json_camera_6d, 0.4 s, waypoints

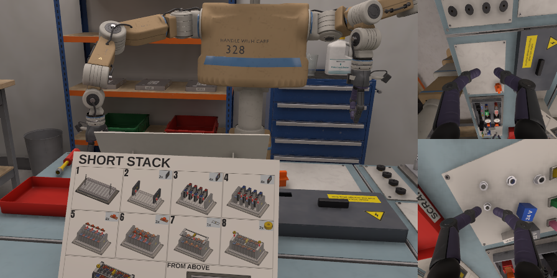R -373 89 1305, -1 95 32, 45 -28 85, 21, tips 0 -19 146, 0 18 147. L 456 -71 1194, -1 95 32, -13 32 -94, 24, tips 0 20 146, 0 -20 146. Base. Camera 537, 1 -95 -32
{"right": {"position": [-0.373, 0.089, 1.305], "rotation": [-0.894, -0.152, 0.422, 0.448, -0.283, 0.848], "gripper": 0.021, "thumb": [0.000, -0.019, 0.146], "index": [0.000, 0.018, 0.147]}, "left": {"position": [0.456, -0.071, 1.194], "rotation": [0.991, 0.050, -0.125, -0.134, 0.316, -0.939], "gripper": 0.024, "thumb": [0.000, 0.020, 0.146], "index": [0.000, -0.020, 0.146]}, "base": [0.000, 0.000, 0.000]}

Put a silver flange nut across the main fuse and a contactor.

{"right": {"position": [-0.372, 0.105, 1.310], "rotation": [-0.867, -0.161, 0.472, 0.498, -0.272, 0.823], "gripper": 0.021, "thumb": [0.000, -0.018, 0.146], "index": [0.000, 0.018, 0.147]}, "left": {"position": [0.457, -0.071, 1.194], "rotation": [0.991, 0.054, -0.123, -0.133, 0.318, -0.939], "gripper": 0.024, "thumb": [0.000, 0.020, 0.146], "index": [0.000, -0.020, 0.146]}, "base": [0.000, 0.001, 0.000]}
